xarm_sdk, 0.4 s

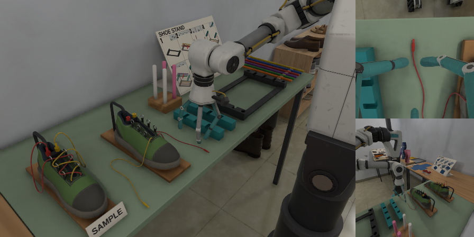R 393 -172 848, 0 0 -100, 58 81 0, 70, tips 0 -17 200, 15 8 200, -78 45 198. Camera -10 487 1419, 51 -67 -54, -80 -61 1
arm.set_servo_cartesian([392.7, -171.8, 847.9, -179.9, -0.1, 144.3])
arm.set_gripper_position(342)
arm.move_thumb(0.0, -17.5, 199.7)
arm.move_index(15.0, 8.2, 199.6)
arm.move_middle(-78.2, 45.1, 198.0)

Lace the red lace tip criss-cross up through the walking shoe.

arm.set_servo_cartesian([392.6, -172.0, 847.9, -180.0, -0.1, 144.3])
arm.set_gripper_position(394)
arm.move_thumb(0.0, -17.5, 199.1)
arm.move_index(15.3, 8.3, 199.7)
arm.move_middle(-92.8, 53.7, 194.6)
